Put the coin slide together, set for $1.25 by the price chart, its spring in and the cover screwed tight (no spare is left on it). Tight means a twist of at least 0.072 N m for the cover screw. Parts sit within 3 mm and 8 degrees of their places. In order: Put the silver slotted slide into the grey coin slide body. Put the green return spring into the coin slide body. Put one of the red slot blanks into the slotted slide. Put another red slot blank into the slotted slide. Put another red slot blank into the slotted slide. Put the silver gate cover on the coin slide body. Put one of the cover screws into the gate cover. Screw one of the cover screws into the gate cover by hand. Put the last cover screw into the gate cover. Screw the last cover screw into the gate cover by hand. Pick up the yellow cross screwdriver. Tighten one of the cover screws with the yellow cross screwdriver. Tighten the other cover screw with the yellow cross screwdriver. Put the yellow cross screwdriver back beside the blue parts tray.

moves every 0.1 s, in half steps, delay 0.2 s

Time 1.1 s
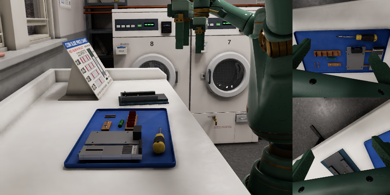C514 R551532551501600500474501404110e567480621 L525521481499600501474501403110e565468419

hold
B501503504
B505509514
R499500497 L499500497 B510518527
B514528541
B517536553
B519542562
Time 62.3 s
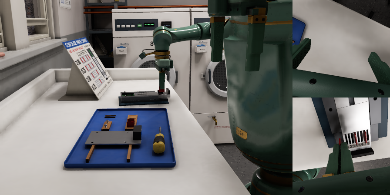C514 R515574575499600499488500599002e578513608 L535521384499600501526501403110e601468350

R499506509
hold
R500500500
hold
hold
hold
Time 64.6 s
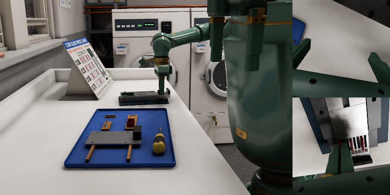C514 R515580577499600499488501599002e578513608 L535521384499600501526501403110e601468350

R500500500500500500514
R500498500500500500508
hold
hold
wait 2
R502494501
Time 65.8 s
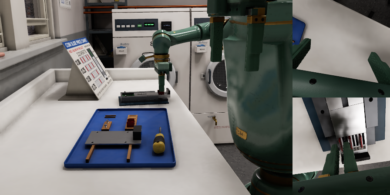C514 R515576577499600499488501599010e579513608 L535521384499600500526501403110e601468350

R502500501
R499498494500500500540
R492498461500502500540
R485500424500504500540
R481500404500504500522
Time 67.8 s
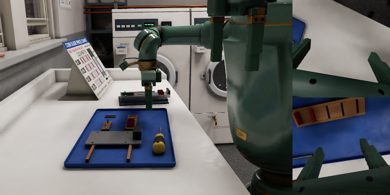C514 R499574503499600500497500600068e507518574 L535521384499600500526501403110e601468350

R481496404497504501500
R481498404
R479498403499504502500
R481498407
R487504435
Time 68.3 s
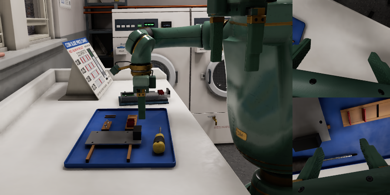C514 R495574480500600500500500600068e496519549 L535521384499600500526501403110e601468350

R494512465
R496516483
R499514487
R500508493
hold
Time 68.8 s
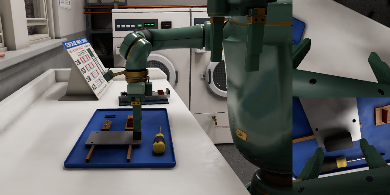C514 R492576463499600500501500600068e494520534 L535521384499600500526501403110e601468350

hold
hold
hold
hold
R500512500
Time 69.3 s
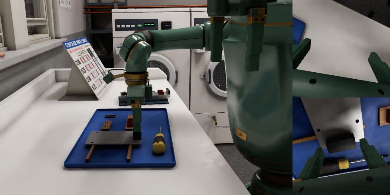C514 R491577461499600500501500600068e494521533 L535521384499600501526501403110e601468350

R500526500
R500534500
R500532500
R500520500
hold
hold
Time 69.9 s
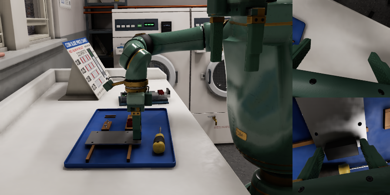C514 R491582461499600500501500600068e494524533 L535521384499600501526501403110e601468350

hold
hold
R502498501
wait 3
R502500501500500500460
R502500501500500500460
R502498501500500500460
R500498500
hold
hold
R502500501500500500490
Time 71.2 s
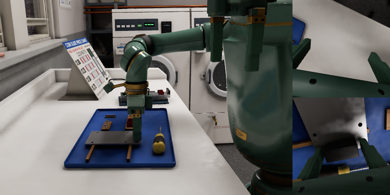C514 R491584461499600500501500600059e494525533 L535521384499600501526501403110e601468350

R502500501498500499490
R502500501500500500490
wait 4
R500486500
R500470500
R499448509
R501438524
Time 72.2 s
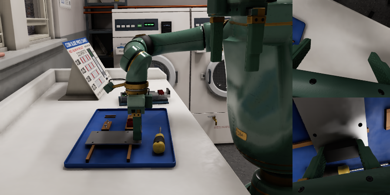C514 R491584461499600500501500600055e494525533 L535522384499600501526501403110e601468350

R505452555
R511478583500498500500
R514494600500496500500
R513498601500496500500
R513498601
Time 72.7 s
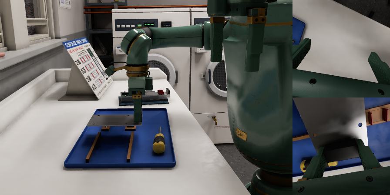C514 R492573472499600499501501600055e495518544 L535522384499600501526501403110e601469350

R514498600501498498500
R514498600502496501500
R514500600502496501500
R514498600500496500500
R514498600500496500500
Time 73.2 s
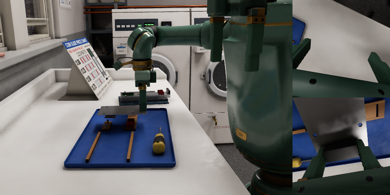C514 R496573498499600499498501600055e504517569 L535521384499600501526501403110e601469350

R515498602
R515498602503496499500
R516496601
R513498601502496501500
R513498601
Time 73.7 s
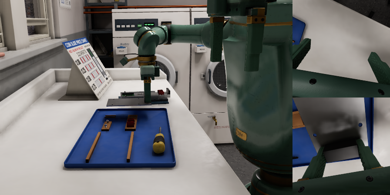C514 R499573524499600498494501600055e524516592 L535521384499600501526501403110e601469350

R514498600500498500500
R513498599500498500500
R512498600502496501500
R513498601
R513498601502496501500e581502514
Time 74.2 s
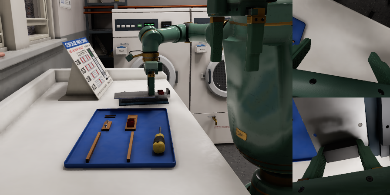C514 R503572549499600498492502600055e549515605 L535521384499600501526501403110e601469350

R513498601
R512500596502498501500
R508506569
R501510539
R498514522
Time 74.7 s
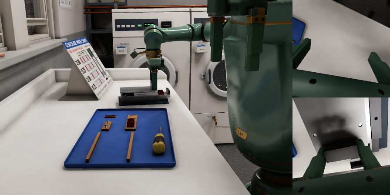C514 R506573575499600498489502599055e570515608 L535521384499600501526501403110e601468350

R496512517
R499506509
hold
hold
R500498500
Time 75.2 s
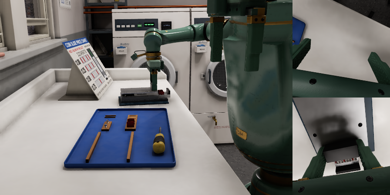C514 R506576582499600499489501599055e572514608 L535521384499600501526501403110e601468350

hold
R500500500500498500500
R500502500
R500504500
R500506500499500502500
R500506500
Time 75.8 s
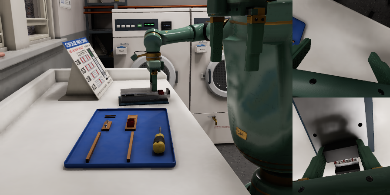C514 R506576582500600499488501599055e572514608 L535521384499600501526501403110e601468350

R500504500
hold
hold
hold
R502500501
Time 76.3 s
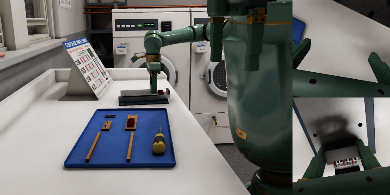C514 R506578582499600499488501599055e572514608 L535521384499600501526501403110e601468350

R502504501
R503504499
R501504498
hold
hold
hold
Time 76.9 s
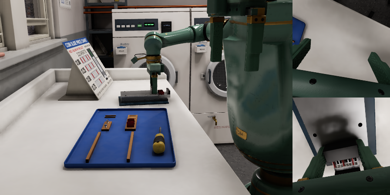C514 R506579582499600499488501599055e572514608 L535521384499600501526501403110e601468350

R500500500500500500515
hold
hold
R502498501
hold
hold
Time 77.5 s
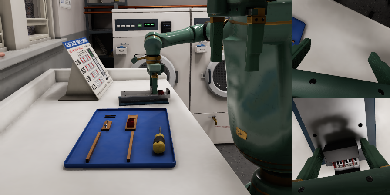C514 R506579582499600499488501599070e572514608 L535521384499600501526501403110e601468350

R500490500
R500474500
R501464498
R501460498
R500470500e498504499
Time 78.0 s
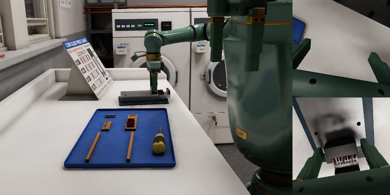C514 R506576582499600499488501599070e573514608 L535521384499600501526501403110e601468350

R500484500
hold
hold
hold
R490500479500484500460
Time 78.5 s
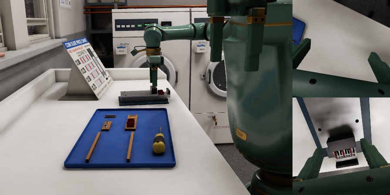C514 R506571582499600499488501599070e573514608 L535521384499600501526501403110e601468350

R479502458500468500460
R474502445500462500466
R475502446500462500500
R474502448500462500500
R474500448500460500500
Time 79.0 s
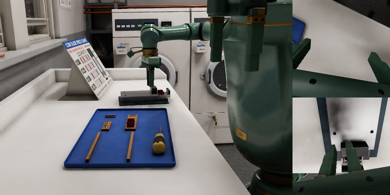C514 R502571574499600499467501594018e566514608 L535521384499600500526501403110e601468350

R475500446500460500500
R475502446499462502500
R474502448497462501500
R474502448498462499500
R474502448500462500500
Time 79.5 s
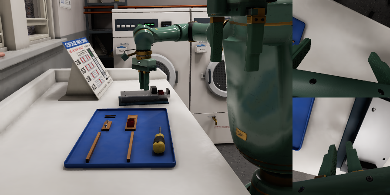C514 R495572560500600499436501577018e552515606 L535521384499600500526501403110e601468350

R474502448499462502500
R474502448499462502500
R474500448500462500500
R475500446500462500500
R475500446500460500500e450496470
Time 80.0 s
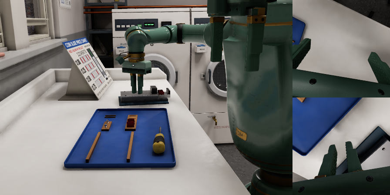C514 R488573546500600499414501551018e537516600 L535521384499600500526501403110e601468350

R474502448499460502500
R473500447499462502500
R475502446500462500500
R475500446500462500500
R475500446499462502500
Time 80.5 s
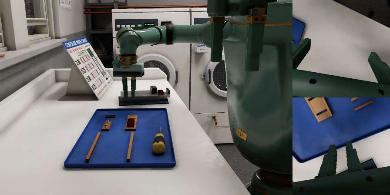C514 R480573532501600499402501518018e524516592 L535521384499600500526501403110e601468350

R476500449499462502500
R476502449500462500500
R475502446500462500500
R474502445499462502500
R473500447499462502500
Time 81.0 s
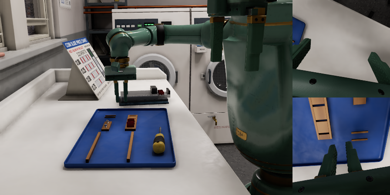C514 R474574520501600499401501486018e512516581 L535521384499600500526501403110e601468350

R474500448499462502500
R476502449500464500500
R480514456500476500500
R486528467
R488536474
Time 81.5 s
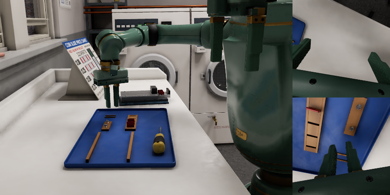C514 R467574504502600500413501451018e503515568 L535521384499600500526501403110e601468350

R489532476
R494518484
R499506494
hold
hold
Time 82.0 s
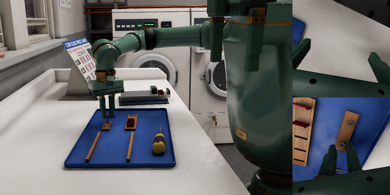C514 R464581498502600500413501450018e500519560 L535522384499600501526501403110e601468350

R500506500
R498514499
R497518501499500502500
R497516501
hold
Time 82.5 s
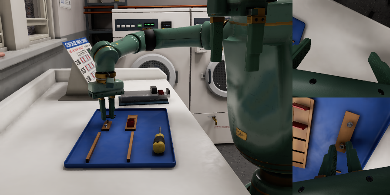C514 R464583498501600500413501450018e500520560 L535521384499600501526501403110e601468350

hold
hold
R502498501500500500494
hold
R500500500500500500496
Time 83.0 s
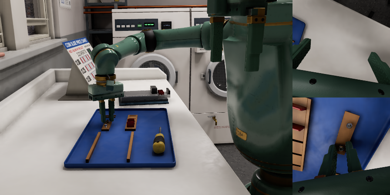C514 R463585498501600499413500450016e500521560 L535521384499600501526501403110e601468350

R500500500
R500500500500500500497
hold
hold
hold
hold
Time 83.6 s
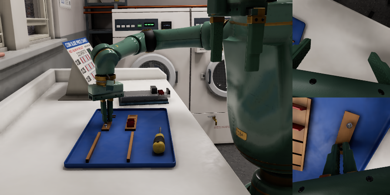C514 R463585498501600499413500450008e500521560 L535521384499600501526501403110e601468350

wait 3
R500496500
R500490500
R500484500
R501480503
R503464509
R509448523
R520460551500496500500
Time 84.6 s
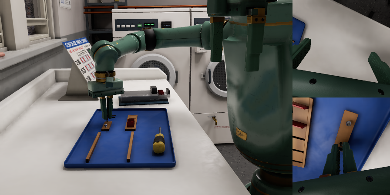C514 R463582499501600499413500450008e500520560 L535521384499600501526501403110e601468350

R528482578500490500500
R534496591500486500500
R535498594500486500500
R536498592501486498500
R536498592501486498500
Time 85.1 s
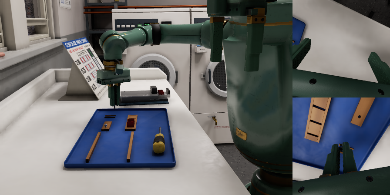C514 R469575515500600499417499444008e507515574 L535521384499600501526501403110e601468350

R536498592501486498500
R535498594501488498500
R535496594501488498500
R536496592500486500500
R535498594500486500500
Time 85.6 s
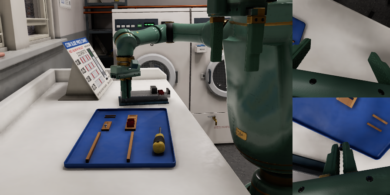C514 R478575539501600499424500435008e524514592 L535521384499600501526501403110e601468350

R535498594501486498500
R535496594501486498500
R536496592501488498500
R534496591500488500500
R534496591502486501500
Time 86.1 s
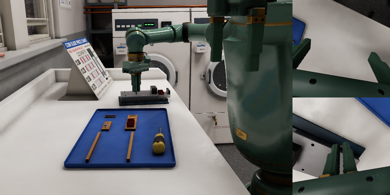C514 R486574561501600499432500426008e546515604 L535521384499600501526501403110e601468350

R533496593503486499500e567510514
R532498587501488498500e561510508
R519506562e540502504
R508512536
R499514521
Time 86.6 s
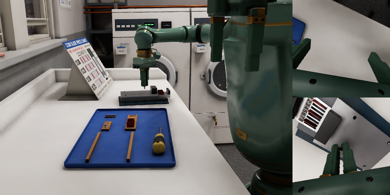C514 R496573586501600499442499419008e564517608 L535521384499600501526501403110e601469350

R498512518
R500508512
hold
hold
hold
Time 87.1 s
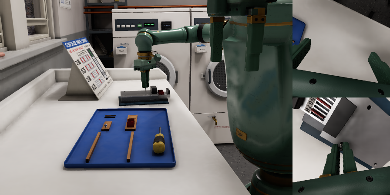C514 R496576591501600499442500419008e566516608 L535521384499600501526501403110e601469350

hold
R500500500
R501502498
R501506498
R501508498
R500508500
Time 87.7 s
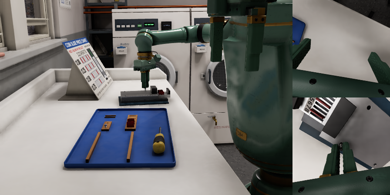C514 R496577591501600499442500418008e566516608 L535521384499600501526501403110e601469350

R500506500
R500504500
hold
hold
hold
